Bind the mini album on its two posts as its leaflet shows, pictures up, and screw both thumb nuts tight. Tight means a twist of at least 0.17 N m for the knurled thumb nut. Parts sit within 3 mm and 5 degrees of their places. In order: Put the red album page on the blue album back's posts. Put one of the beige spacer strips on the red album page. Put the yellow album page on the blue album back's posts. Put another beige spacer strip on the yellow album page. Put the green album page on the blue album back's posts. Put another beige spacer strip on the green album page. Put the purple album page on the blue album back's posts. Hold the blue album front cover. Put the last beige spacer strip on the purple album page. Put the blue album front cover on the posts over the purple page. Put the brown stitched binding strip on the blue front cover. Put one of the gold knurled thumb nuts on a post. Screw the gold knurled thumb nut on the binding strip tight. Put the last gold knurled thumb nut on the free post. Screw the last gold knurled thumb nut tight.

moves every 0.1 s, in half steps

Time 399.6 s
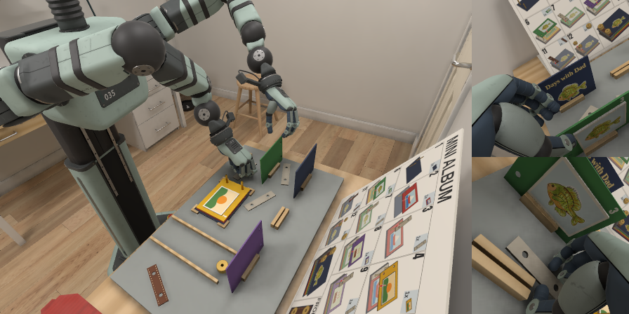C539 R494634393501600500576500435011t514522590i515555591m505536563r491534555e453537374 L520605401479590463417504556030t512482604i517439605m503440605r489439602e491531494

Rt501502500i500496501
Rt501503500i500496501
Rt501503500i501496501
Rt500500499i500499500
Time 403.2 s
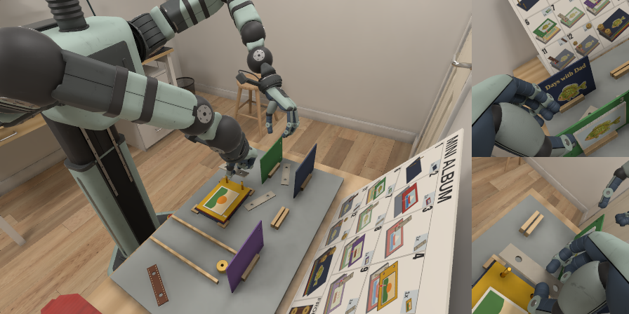C539 R491618376478598503558510580008t514524591i515552592m505537554r491536548e434528330 L520605401479590463417504556030t512482604i517439605m503440605r489439602e491531494

R496514497501488502500
R497512499500496500500
R497508499
hold
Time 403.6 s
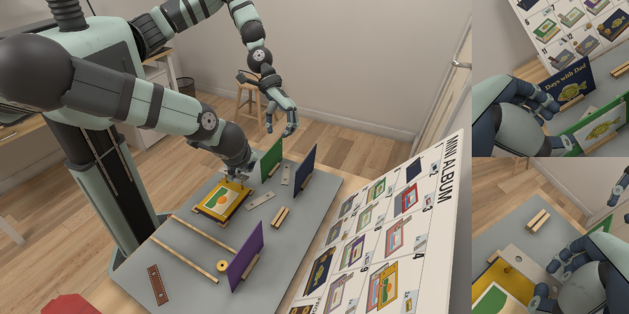C539 R491620376478598503556510583008t514524591i515552592m505538554r491536548e435530331 L520605401479590463417504556030t512482604i517439605m503440605r489439602e491531494

hold
R497506499500500504500
R497512499502498508500
R498516501502498508500
R498514501501500506500
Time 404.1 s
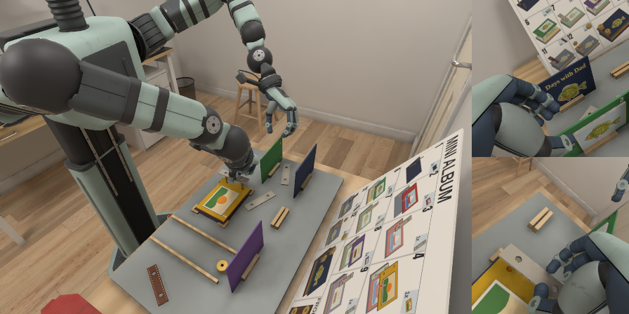C539 R491622376474596503554512583008t514524591i515552592m505538554r491536548e437532332 L520605401479590463417504556030t512482604i517439605m503440605r489439602e491531494

R498510501500500504500
R499506498
R496504497
hold
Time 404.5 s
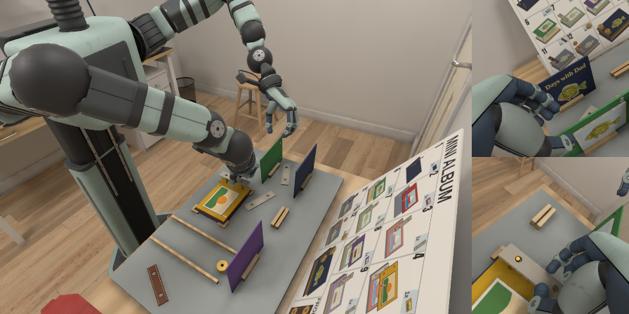C539 R491624376472596503554513583008t514524591i515552592m505538554r491536548e438533333 L520605401479590463417504556030t512482604i517439605m503440605r489439602e491531494

R497500499
R498502501501500502500
R499502503
hold
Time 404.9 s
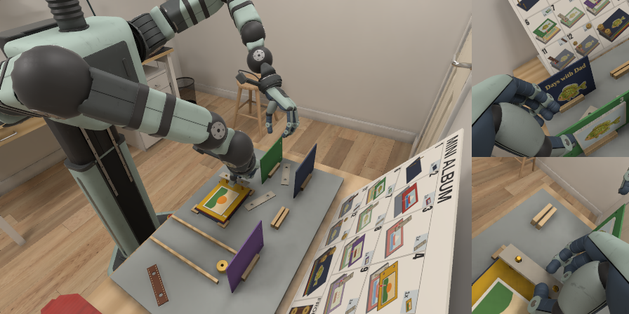C539 R491625376471596504554513583008t514524591i515552592m505538554r491536548e439534333 L520605401479590463417504556030t512482604i517439605m503440605r489439602e491531494

R497500499501500502500
hold
hold
R497500499
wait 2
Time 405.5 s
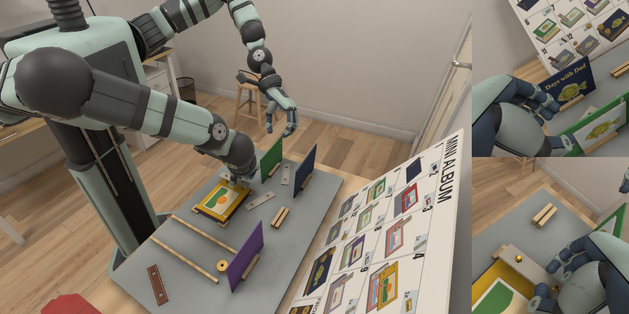C539 R491625376470595504554513583008t514524591i515552592m505538554r491536548e439534333 L520605401479590463417504556030t512482604i517439605m503440605r489439602e491531494

hold
hold
R498498501
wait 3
R497502499502500499500
R496508500504500498500
R496514500506500499500
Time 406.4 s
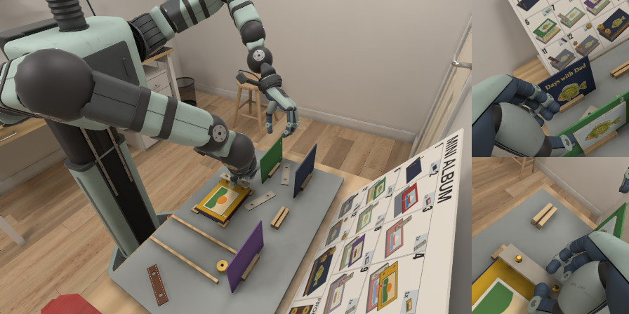C539 R491626376470595505554512583008t514524591i515552592m505538554r491536548e439535333 L520605401479590463417504556030t512482604i517439605m503440605r489439602e491531494

R496516500506500499500t500504498i500497499
R498514501506500499500t500501499i500499499
R498510501t500499500i500501500
hold
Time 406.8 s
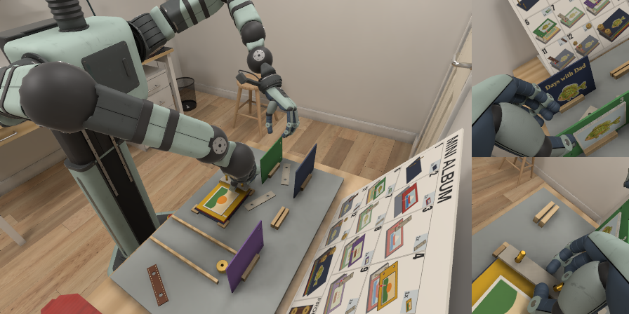C539 R491629376471595509554509584009t514524591i515552591m505538553r491536548e439539332 L520605401479590463417504556030t512482604i517439605m503440605r489439602e491530494

Rt500498500
Ri500502500
Rt500497500i500504500
Rt499494500i499508500m500500502r500499502
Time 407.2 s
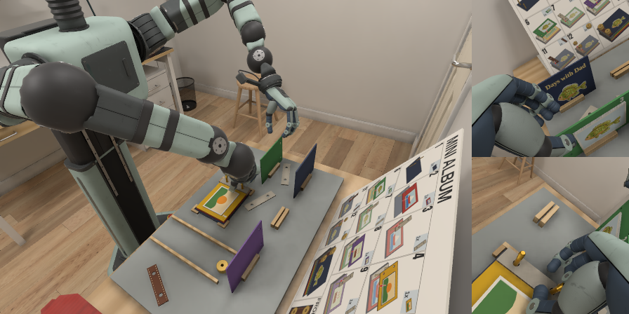C539 R491629377471595509554509584012t514521591i515554592m505538553r491536548e439539332 L520605401479590463417504556030t512482604i517439605m503440605r489439602e491531494

Rt500496500m500497505r500499504
Rm500499508r500498505
R497498499r500499505
R496494497m500501508
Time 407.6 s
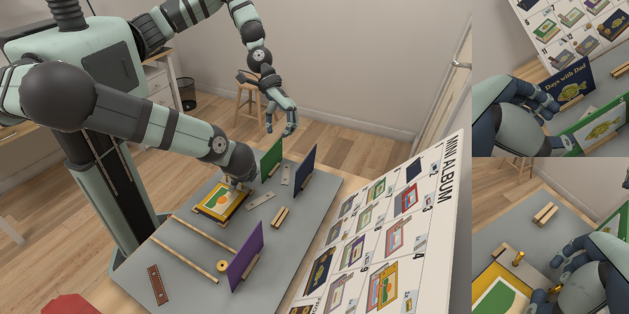C539 R492628376471595509554508584018t514517591i514561592m506536557r491534553e439538332 L520605401479590463417504556030t512482604i517439605m503440605r489439602e491531494

R495486498503502501500m499501507r500500502
R494476496503506501500m499501508
R494468492505516502500m500501504r500500501
R493462481509530505500m500500499
